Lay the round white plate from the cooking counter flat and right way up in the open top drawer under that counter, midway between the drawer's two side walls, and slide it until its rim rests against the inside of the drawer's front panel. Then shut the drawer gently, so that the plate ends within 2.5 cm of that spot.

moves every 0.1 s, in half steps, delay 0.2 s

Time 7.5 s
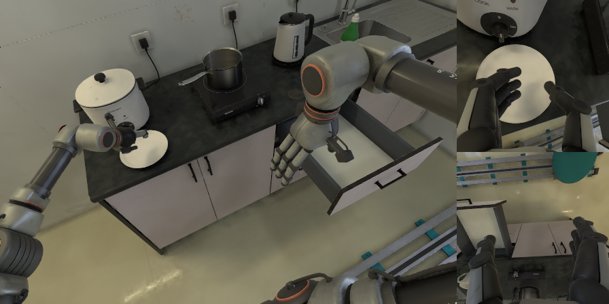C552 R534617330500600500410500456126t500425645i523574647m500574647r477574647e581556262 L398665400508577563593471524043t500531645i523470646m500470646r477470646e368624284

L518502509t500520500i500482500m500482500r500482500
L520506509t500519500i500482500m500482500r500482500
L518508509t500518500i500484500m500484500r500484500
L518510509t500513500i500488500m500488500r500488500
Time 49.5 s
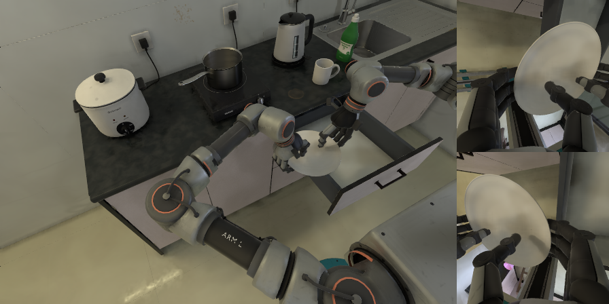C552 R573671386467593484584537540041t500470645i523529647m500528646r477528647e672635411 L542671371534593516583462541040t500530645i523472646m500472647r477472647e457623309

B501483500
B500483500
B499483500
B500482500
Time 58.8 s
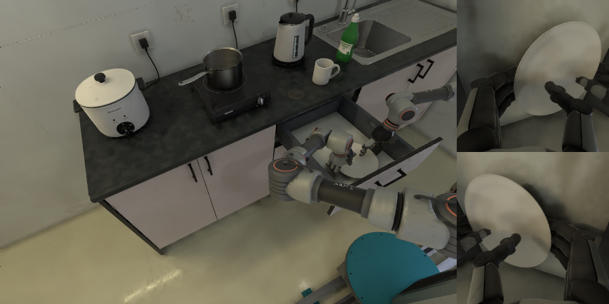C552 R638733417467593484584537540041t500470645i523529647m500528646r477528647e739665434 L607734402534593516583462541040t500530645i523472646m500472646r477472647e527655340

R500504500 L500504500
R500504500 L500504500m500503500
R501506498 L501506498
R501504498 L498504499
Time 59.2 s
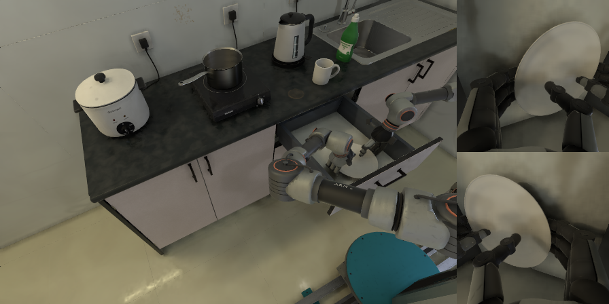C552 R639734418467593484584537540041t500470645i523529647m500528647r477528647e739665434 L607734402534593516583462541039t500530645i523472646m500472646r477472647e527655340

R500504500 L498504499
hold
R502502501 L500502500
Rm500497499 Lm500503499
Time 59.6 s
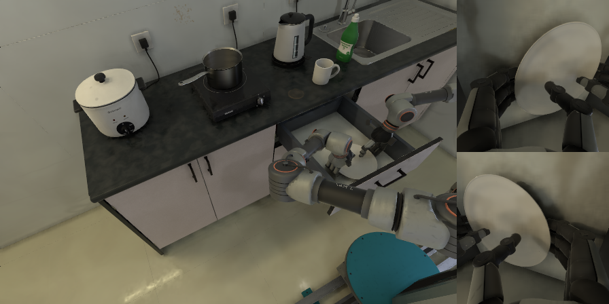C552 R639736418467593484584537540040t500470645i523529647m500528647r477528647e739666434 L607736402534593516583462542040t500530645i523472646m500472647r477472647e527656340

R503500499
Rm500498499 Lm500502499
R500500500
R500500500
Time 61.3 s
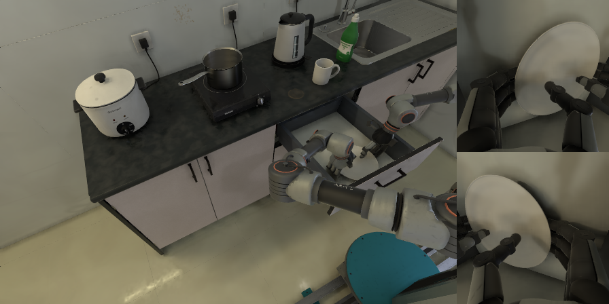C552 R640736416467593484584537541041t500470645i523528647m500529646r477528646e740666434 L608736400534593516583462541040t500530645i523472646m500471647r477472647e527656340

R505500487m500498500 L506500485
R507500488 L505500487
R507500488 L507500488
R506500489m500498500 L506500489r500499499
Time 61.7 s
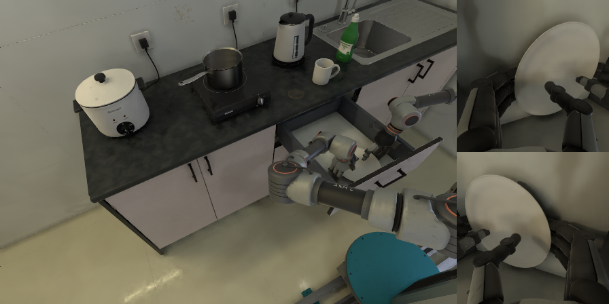C552 R641736413467593484584537541041t500470645i523528647m500529646r477528647e741666433 L609736397534593516583462541040t500530645i523472646m500471647r477472647e527656339

R505500491 L505502491
R503500490 L504502493r500499500
R502500492 L503500495
hold
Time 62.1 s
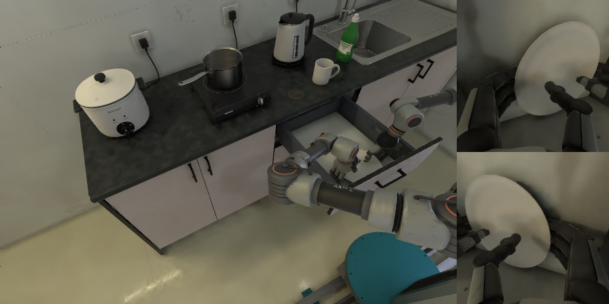C552 R642736410467593484584537541041t500470645i523528647m500528647r477529647e742667433 L610736395534593517583462541040t500530645i523472646m500472646r477472646e526656339

R501500498 Lr500500501
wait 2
L501500498
hold
R504500502 L496500498r500499500
R507500504 L495500497
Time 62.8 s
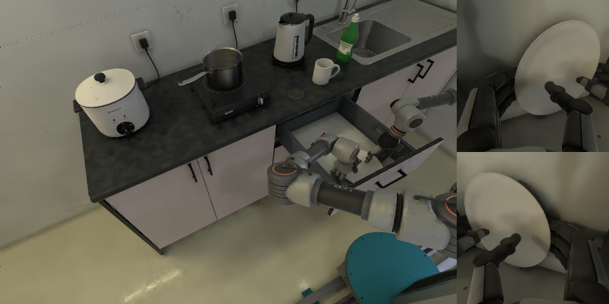C552 R643736410467593484584537541040t500470645i523528647m500528647r477529647e742667433 L611736394534593516583462541040t500530645i523472646m500472647r477472647e526656338

R509500505 L491500495
R509500505m500501500 L489500494m500501500
R511498506 L489498494m500499500
R511496508 L488498493
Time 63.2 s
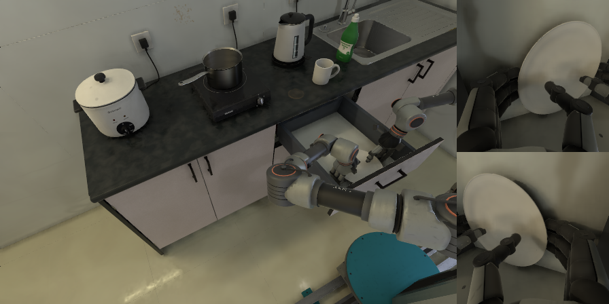C552 R644736410467593484584537541039t500470645i523528647m500527647r477529647e744666433 L609736393534593516583462541039t500530645i523472646m500473646r477472647e526656337

R511496508 L488498496
R509498505 L490498497
R505498503 L494496499
R504496502 L496496498
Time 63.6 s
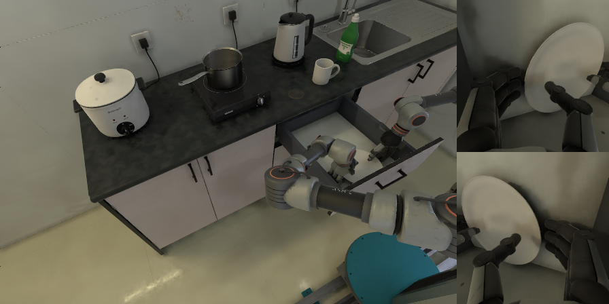C552 R647735412467593484584537541040t500470645i523528647m500528647r477529647e746665432 L607736392534593516583462542040t500530645i523472646m500472646r477471647e524655335

hold
hold
hold
R500498500e499492502 L499496502e501490503
R500490500e499484502 L499490502e501484503
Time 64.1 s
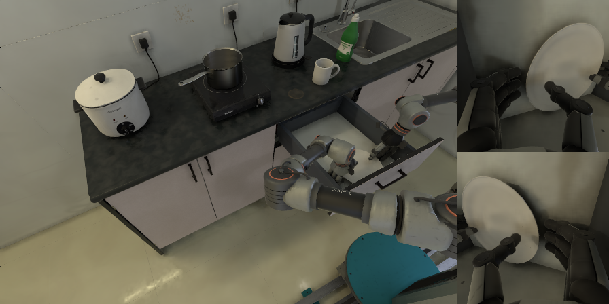C552 R647735412467593484584537540040t500470645i523528647m500528647r477529647e747665432 L606735392534593516583462541040t500530645i523472646m500472646r477471647e523655334

R500480500e500478500 L500482500e501478503
R500472500e500472500 L501472498e500470500
R500462500e500464500 L501460498e500462500
R500454500e502458501 L500454500e498458499
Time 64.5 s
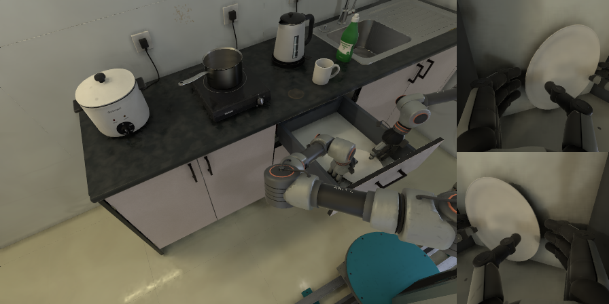C552 R647732412467593484584537540040t500470645i523528647m500528647r477529647e747662433 L606733392534593516583462542040t500530645i523472646m500472646r477471647e524652334

R500452500e502456501 L500452500e498458499
R500454500e500458500 L500454500e500458500
R500458500e500458500 L500458500e500458500
R500460500e500458500 L500460500e500460500
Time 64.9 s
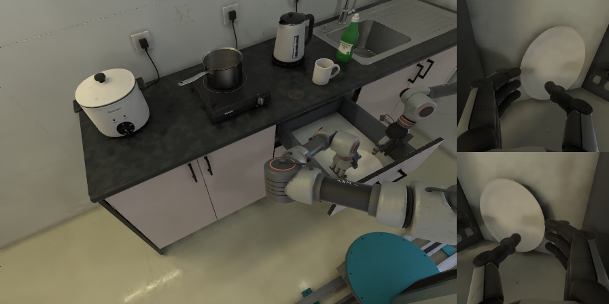C552 R647723412467593484584537540040t500470645i523528647m500528647r477529647e747653433 L606723392534593516583462541040t500530645i523472646m500472646r477471647e523643334

R500460500e500458500 L500460500e500460500
R500458500e500458500 L500460500e500458500
R500458500e500458500 L500458500e500458500
R500458500e500458500 L500458500e500458500
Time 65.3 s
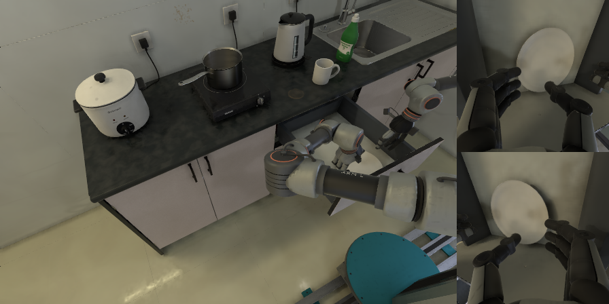C552 R647713412467593484584537540040t500470645i523528647m500528647r477529647e747644433 L606713392534593516583462541040t500530645i523472646m500472646r477471647e523633334

R500460500e500460500 L500460500e500460500
R500460500e500460500 L500460500e500460500
R500460500e500460500 L500460500e500460500
R500462500e500460500 L500462500e500460500
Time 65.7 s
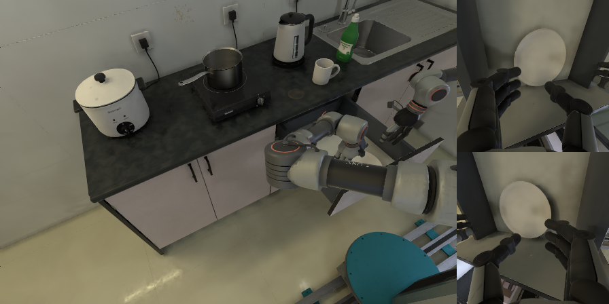C552 R647704412467593484584537540040t500470645i523528647m500528647r477529647e747634433 L606704392534593516583462541040t500530645i523472646m500472646r477471647e523624334

R500460500e500460500 L500460500e500460500
R500460500e500460500 L500460500e500460500
R500460500e500460500 L500460500e500460500
R500462500e500462500 L500462500e500460500
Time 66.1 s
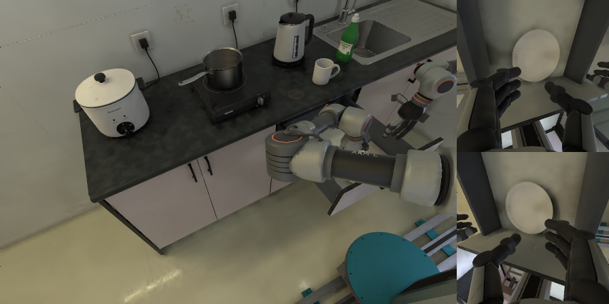C552 R647695412467593484584537540040t500470645i523528647m500528647r477529647e747625433 L606695392534593516583462541040t500530645i523472646m500472646r477471647e523615334

R500462500e500462500 L500462500e500462500
R500462500e500462500 L500462500e500462500
R500464500e500462500 L500466500e502464501
R500472500e499466497 L500472500e502466501
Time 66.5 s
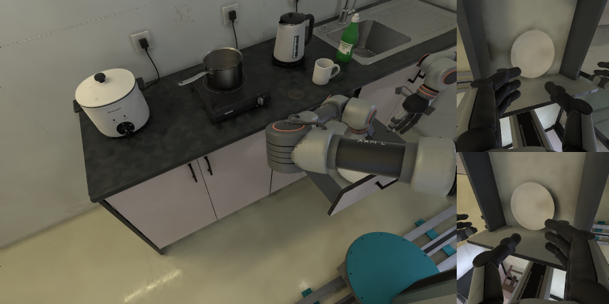C552 R647686412467593484584537540040t500470645i523528647m500528647r477529647e747617433 L606686392534593516583462541040t500530645i523472646m500472646r477471647e523606334

R500482500e499476497 L500482500e502476501
hold
L500498500
hold
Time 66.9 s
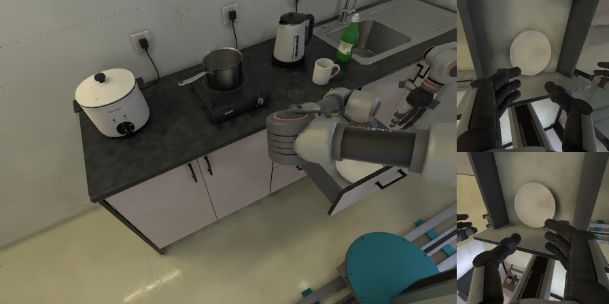C552 R647680412467593484584537541040t500470645i523528647m500528647r477529647e747609432 L606680392534593516583462542040t500530645i523472646m500472646r477471647e524599334

hold
hold
L501498498500502500500
L502498496501504503500
L502498492503510504500
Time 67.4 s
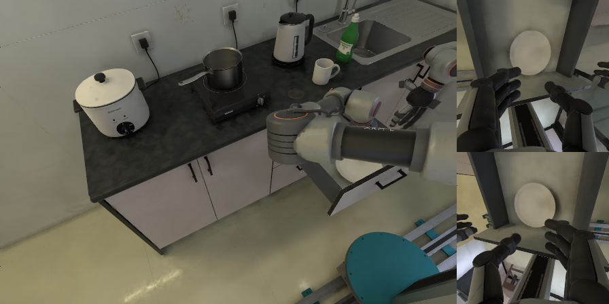C552 R647680412467593484584537540040t500470645i523528647m500528647r477529647e747609432 L606680392534593516583462541040t500530645i523472646m500472646r477471647e524599334

L502496488502516505500
L503494477502522508500
L505494464503528511500
L508492455502530513500
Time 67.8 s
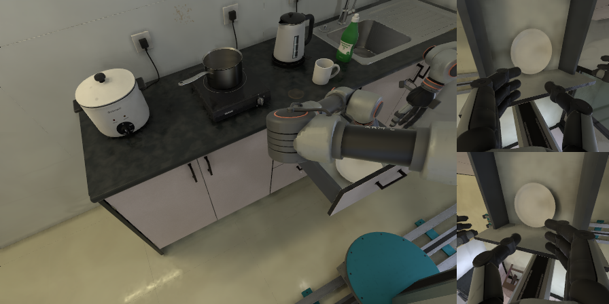C552 R647680412467593484584537540040t500470645i523528647m500528647r477529647e747609432 L606679390533593515587464535040t500530645i523472646m500472646r477471647e524598335

L515490447503530511500
L520492438503530511500
L518494432502530513500
L519498431502530513500e504492514
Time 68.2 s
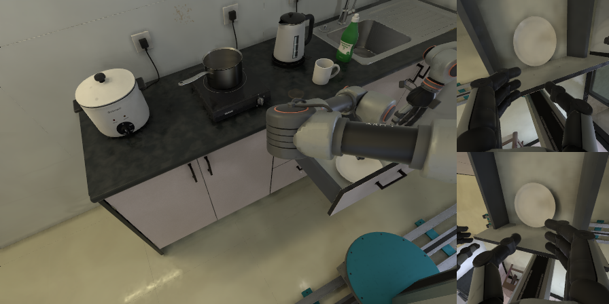C552 R647680412467593484584537540040t500470645i523528647m500528647r477529647e747609432 L608678380528595511595471513040t500530645i523472646m500472646r477471647e523596335

L518506432503530511500
L518514437503530511500
L520522441502530513500
L519530447502530513500
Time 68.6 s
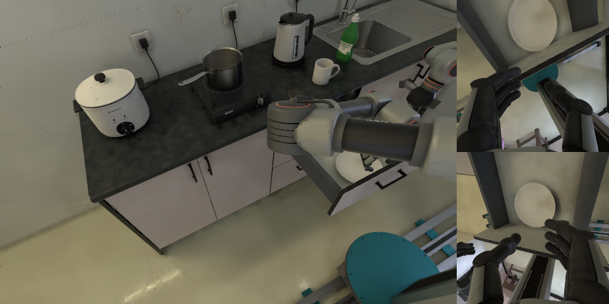C552 R647680412467593484584537540040t500470645i523528647m500528647r477529647e747609432 L612678365521597509597480490040t500530645i523472646m500472646r477471647e524595337

L516536452503530511500e529524531
L514544460503530511500
L513550471505530512500
L510554476504530514500
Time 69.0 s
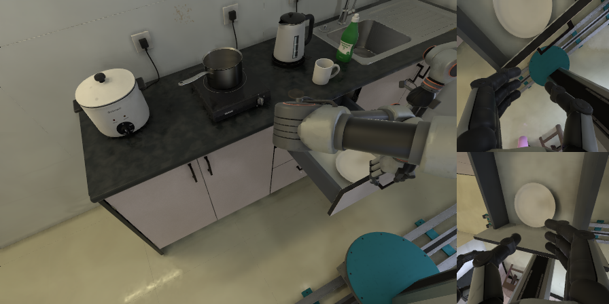C552 R647680412467593484584537541040t500470645i523528647m500528647r477529647e747609432 L616684353514599507594489467040t500530645i523472646m500472646r477471647e529600343

L509556480502528513500
L507560488503528511500
L504560493505530512500
L502556496505530512500
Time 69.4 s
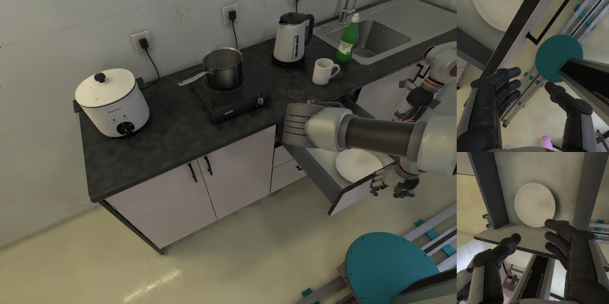C552 R647680412467593484584537541040t500470645i523528647m500528647r477529647e747609432 L618696347507599508585498447040t500530645i523472646m500472646r477471647e537608349

L502552501503530511500
L501548503503530511500e540514528
L498540504505528512500
L495532504503526511500
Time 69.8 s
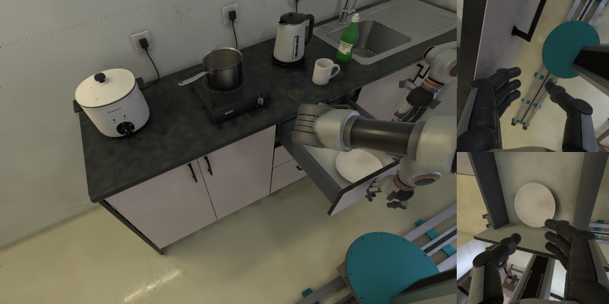C552 R647680412467593484584537541040t500470645i523528647m500528647r477529647e747609432 L619709346501599510570507429040t500530645i523472646m500472646r477471647e545614353

L495524504502522510500
L498516504502518508500
L499510502503516506500
L499506502503512504500
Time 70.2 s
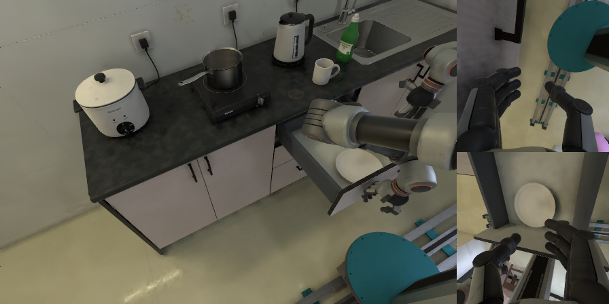C552 R647680412467593484584537540040t500470645i523528647m500528647r477529647e747609432 L618717347495599513553514416040t500530645i523472646m500472646r477471647e552616358

L499504502501506503500
hold
L500500500500502500500
hold
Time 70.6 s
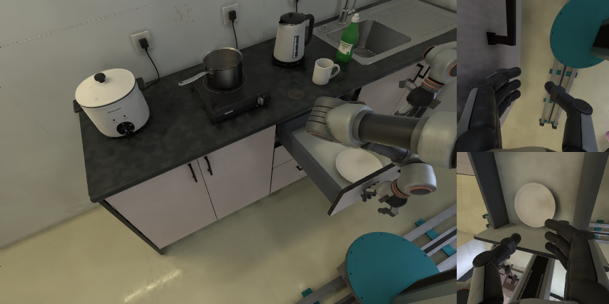C552 R647680412467593484584537541040t500470645i523528647m500528647r477529647e747609432 L618719347493598516545517412040t500530645i523472646m500472646r477471647e554616360

hold
hold
L499500502
hold
L498500504
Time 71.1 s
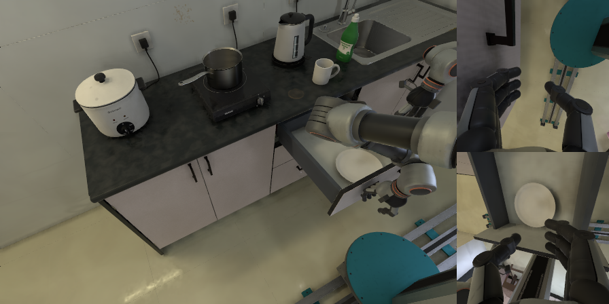C552 R647680412467593484584537540040t500470645i523528647m500528647r477529647e747609432 L618719347493598516544517412040t500530645i523472646m500472646r477471647e555616360

L497498505
L495498509502500501500
L494500511
L493502512502500501500
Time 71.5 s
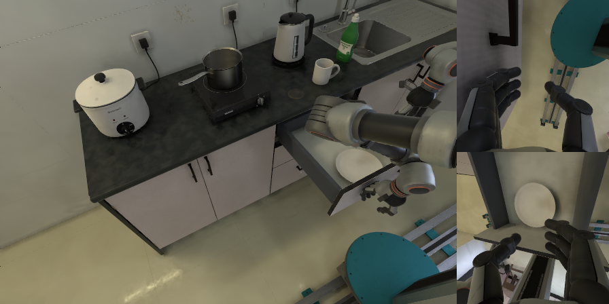C552 R647680412467593484584537540040t500470645i523528647m500528647r477529647e747609432 L617719348493598516544517412040t500530645i523472646m500472646r477471647e554616360

L492502516502500501500
L488502523504500502500i500499500
L487502529504500502500
L486500531504500502500e486494492
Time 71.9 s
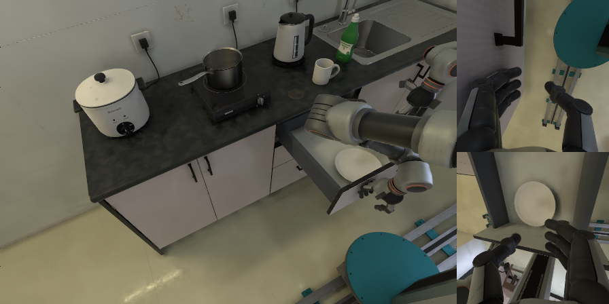C552 R647680412467593484584537541040t500470645i523528647m500528647r477529647e747609432 L616719351492598518544520412040t500530645i523473646m500472646r477472647e554615361

L484500534504500502500i500498500m500499500e478502482
L483500536504500502500
L481500540504498502500
L478500541505498503500
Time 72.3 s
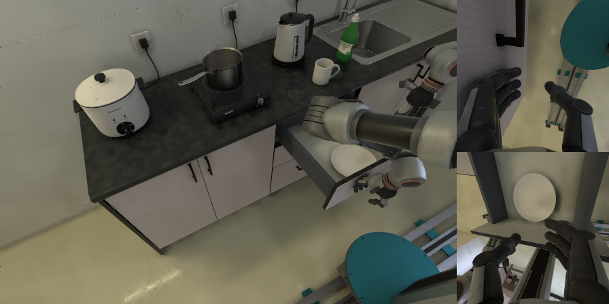C552 R647680412467593484584537541040t500470645i523528647m500528647r477529647e747609432 L613719358490597521543523413040t500530645i523472646m500472646r477472647e551614359

L477500542505500503500m500498500
L476500544505500503500i500497501
L476500544506500501500
L477502542506500501500
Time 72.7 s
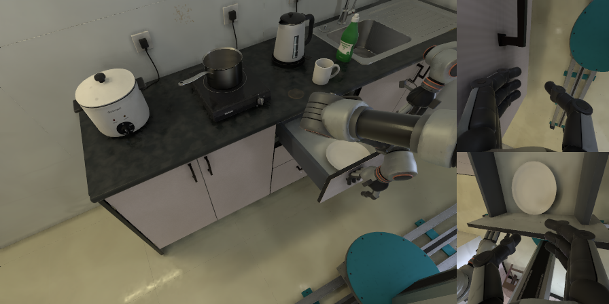C552 R647680412467593484584537540040t500470645i523528647m500528647r477529647e747609432 L609719367488596525543527414040t500530645i523472646m500472646r477472647e550612360

L477502542505500503500
L477502542505498503500
L477500542505498503500m500498501
L477500542507500504500
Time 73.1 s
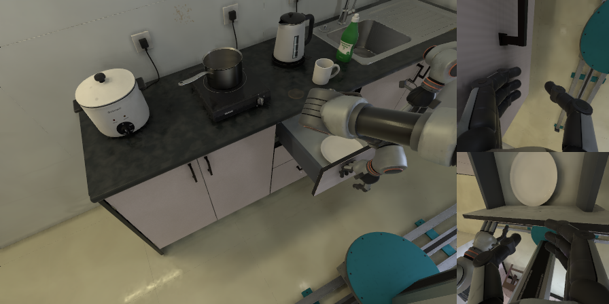C552 R647680412467593484584537541040t500470645i523528647m500528647r477529647e747609432 L604720376486595529542532415040t500530645i523472647m500472646r477472647e549609360

L477502542508500502500i500497500
L479502543506500501500m500498500
L479500543505500503500
L479500543505498503500
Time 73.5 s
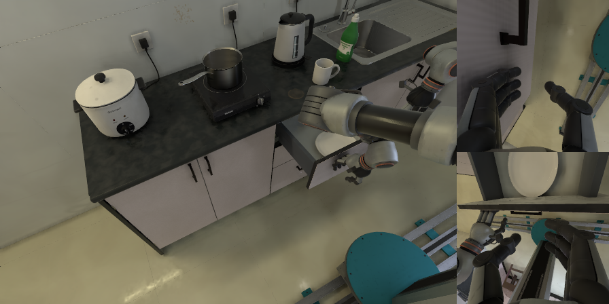C552 R647680412467593484584537541040t500470645i523528647m500528647r477529647e747609432 L600720384485593533542536417040t500530645i523472647m500472647r477472647e548607361

L480500542507498504500i500497500m500497500
L480500542507500504500
L481502540505500503500
L481502540505500503500
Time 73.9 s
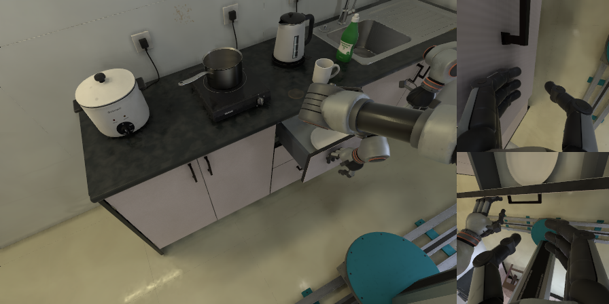C552 R647680412467593484584537541040t500470645i523528647m500528647r477529647e747609432 L595720393482591537541541419040t500530645i523472647m500472647r477472647e549606362

L479502539505500503500i500497500
L478502541506500501500
L480500542506500501500
L480500542505500503500
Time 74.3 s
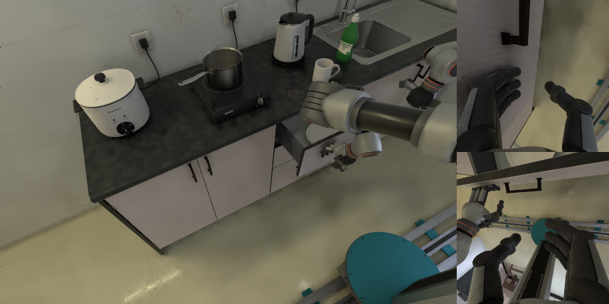C552 R647680412467593484584537541040t500470645i523528647m500528647r477529647e747609432 L591720402480589541540545420040t500530645i523472647m500472647r477472647e549605362

L480500542507500504500
L479500543507500504500
L480500542505500503500
L480500542505500503500
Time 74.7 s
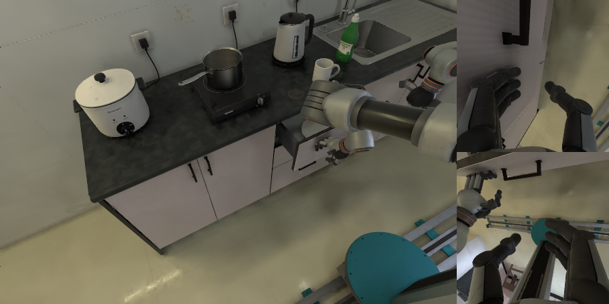C552 R647680412467593484584537541040t500470645i523528647m500528647r477529647e747609432 L587721411478587545539550422040t500530645i523472646m500472647r477472647e550605363

L480500542506500501500i500497500
L480500542506500501500
L479502539505498503500
L480504537505498503500
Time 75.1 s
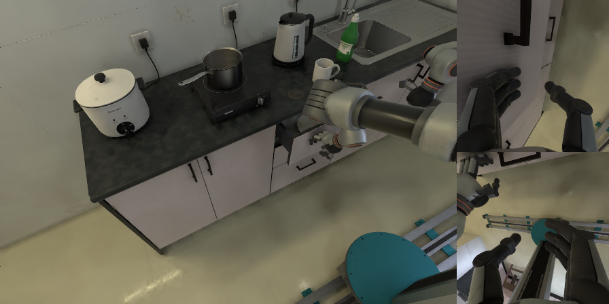C552 R647680412467593484584537541040t500470645i523528647m500528647r477529647e747609432 L583721420477584549538554425040t500530645i523472646m500471647r477472647e552605364

L483504536505500503500i500497501
L483502536505500503500
L481502535505500503500m500499500
L481502535505500503500e514502508
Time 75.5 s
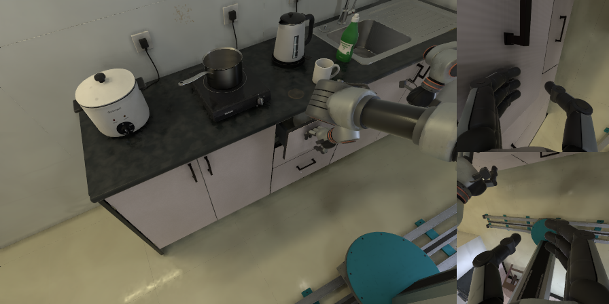C552 R647680412467593484584537541040t500470645i523528647m500528647r477529647e747609432 L579721428475582552537558427041t500530645i523471647m500471647r477471647e554606365

L482502534504500502500
L485502533504500500500
L487502529504500500500i500498500
L486502526504500502500
